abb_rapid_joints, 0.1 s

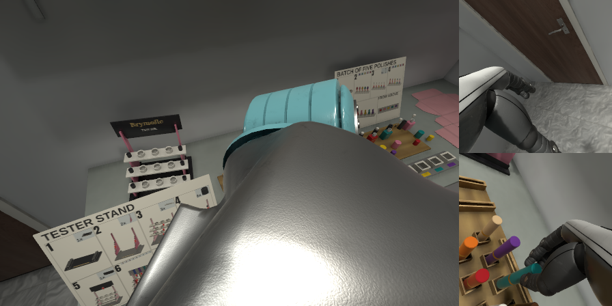R joints -24 17 92 74 60 -77 -76, -12 -667 131, -1 -6 -100, 94 -34 1, 11, tips 15 31 125, 21 57 126, 4 59 125. L joints 75 43 -36 119 61 -115 51, 443 235 552, 0 0 -100, -100 0 0, 96, tips 15 12 123, 21 -106 124, 4 -106 125. Torso joints 497. Base. Head -71 50. Camera 47 -74 750, 21 -61 -76, -95 -32 0
T_ROB_R: MoveAbsJ [-24.4,16.8,91.7,74.0,60.3,-77.2,-75.7], vmax, fine, tool0;
T_ROB_R: g_MoveTo 11.5;
T_ROB_R: Set_thumb [14.8,31.2,124.5];
T_ROB_R: Set_index [21.4,56.7,125.7];
T_ROB_R: Set_middle [3.6,58.6,125.1];
T_ROB_L: MoveAbsJ [74.6,43.3,-35.5,119.2,61.2,-115.2,51.1], vmax, fine, tool0;
T_ROB_L: g_MoveTo 96.0;
T_ROB_L: Set_thumb [15.2,12.0,123.1];
T_ROB_L: Set_index [21.2,-105.7,124.2];
T_ROB_L: Set_middle [4.1,-106.2,125.3];
Set_torso [496.5];
Set_base [0.0,0.0,0.0];
Set_head [-71.0,49.5];

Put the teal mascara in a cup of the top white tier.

T_ROB_R: MoveAbsJ [-26.6,16.7,92.9,82.2,61.2,-82.4,-69.3], vmax, fine, tool0;
T_ROB_R: g_MoveTo 0.0;
T_ROB_R: Set_thumb [16.1,44.5,120.7];
T_ROB_R: Set_index [20.4,47.3,122.2];
T_ROB_R: Set_middle [3.9,54.1,123.3];
T_ROB_L: MoveAbsJ [74.7,43.2,-35.5,119.1,61.2,-115.2,51.1], vmax, fine, tool0;
Set_base [0.0,-0.1,0.0];
